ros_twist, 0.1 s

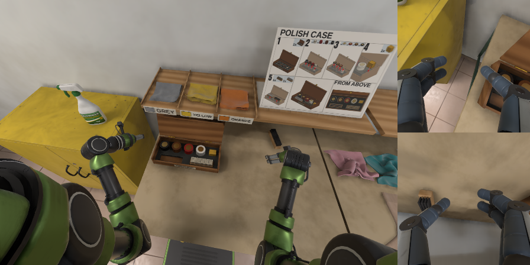R 548 -322 893, 41 23 -88, -50 87 -1, 45, tips 0 -32 146, 12 30 146, -12 30 147. L 510 411 970, 63 23 -74, 34 -94 0, 56, tips 0 37 145, 12 -36 147, -12 -36 147. Base. Camera 105 11 1631, 59 9 -80, 14 -99 0

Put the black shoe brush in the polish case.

right_twist: {linear: {x: 0.104, y: -0.096, z: -0.019}, angular: {x: 0.07, y: -0.15, z: -0.39}}
right_gripper: {position: 0.045}
right_thumb: {thumb_x: 0.000, thumb_y: 0.000, thumb_z: 0.000}
right_index: {index_x: 0.000, index_y: 0.000, index_z: 0.000}
right_middle: {middle_x: 0.000, middle_y: 0.000, middle_z: 0.000}
left_twist: {linear: {x: 0.000, y: 0.000, z: 0.000}, angular: {x: 0.00, y: 0.00, z: 0.00}}
left_gripper: {position: 0.056}
left_thumb: {thumb_x: 0.000, thumb_y: 0.000, thumb_z: 0.000}
left_index: {index_x: 0.000, index_y: 0.000, index_z: 0.000}
left_middle: {middle_x: 0.000, middle_y: 0.000, middle_z: 0.000}
cmd_vel: {linear: {x: 0.000, y: 0.000}, angular: {z: 0.00}}
